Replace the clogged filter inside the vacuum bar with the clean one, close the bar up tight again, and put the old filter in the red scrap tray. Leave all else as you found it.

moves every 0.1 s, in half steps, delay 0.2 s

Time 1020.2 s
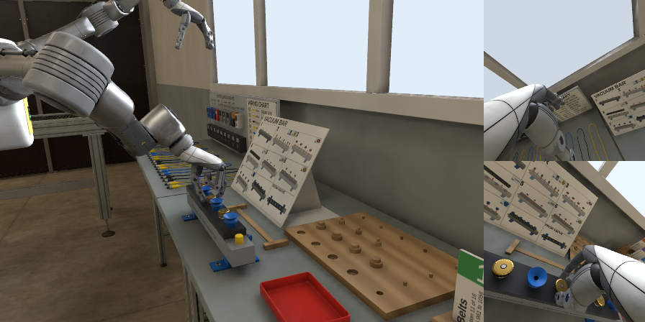C515 R474584480499600500600501504011t515531634i522567635m507549568r488546560e431501396 L459479588501600502415502447104t509510633i525388635m506387635r489387631e365450619

R496496505502510499500t514529489
R498496504502510499500t514529489
R498496504500508500500t514529489
Rt514529489
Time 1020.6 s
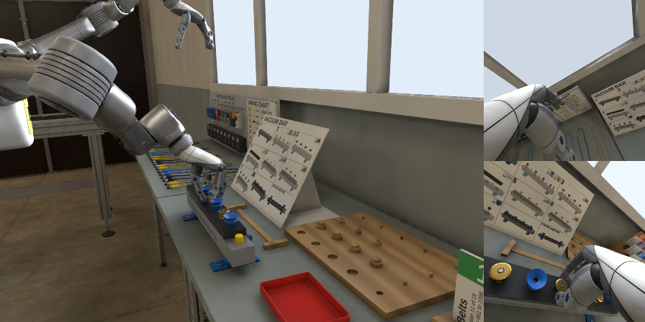C515 R474584480499600501600501498011t515531634i522567635m507549568r488546560e432503396 L459479588501600502415502447104t509510633i525388635m506387635r489387631e365450619

Rt514529489i499473488
Rt514529489
Rt514529489i498473488
Rt514529489i494472487
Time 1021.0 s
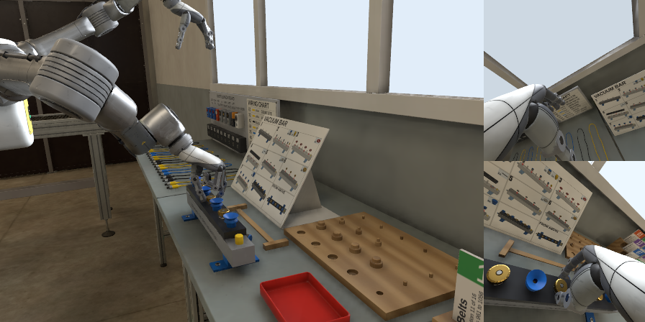C515 R474584480499600500600501496010t515532634i528566635m507549568r488546560e432503397 L459479588501600502415502447104t509510633i525388635m506387635r489387631e365450619

R497496507500504500500t514529489i497472487
R497496502500508500500t514529489i503476491
R497496502502508499500t514530489
Rt514529489i504477491
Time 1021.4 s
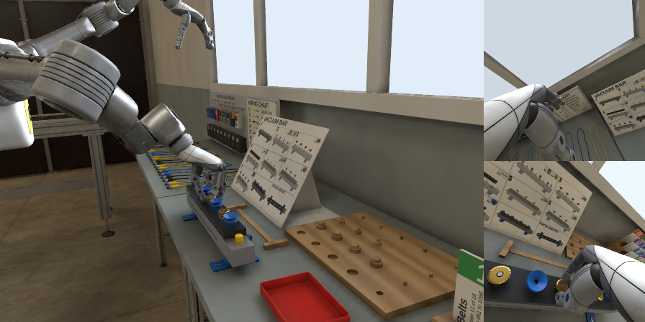C515 R474584480499600500600501494011t515531634i516568635m507549568r488546560e433504398 L459479588501600502415502447104t509510633i525388635m506387635r489387631e365450619

R498496501499504498500t514529489i504476491
Rt514529489
R498498501500506500500t514529489
Rt514529489
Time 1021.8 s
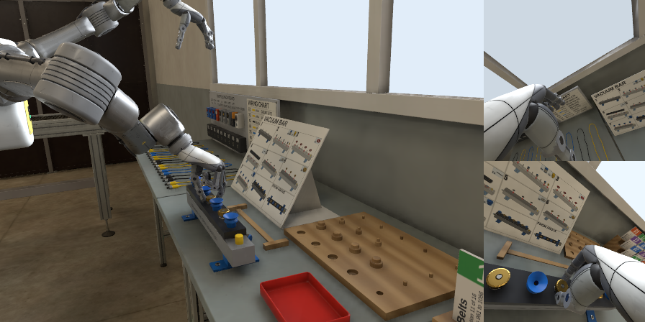C515 R474584480499600500600501491011t515531634i516568635m507549568r488546560e433505398 L459479588501600502415502447104t509510633i525388635m506387635r489387631e365449619

R498496501500506500500t514529489
Rt514529489
R498498501500504500500t514529489
R498496501500504500500t514529489
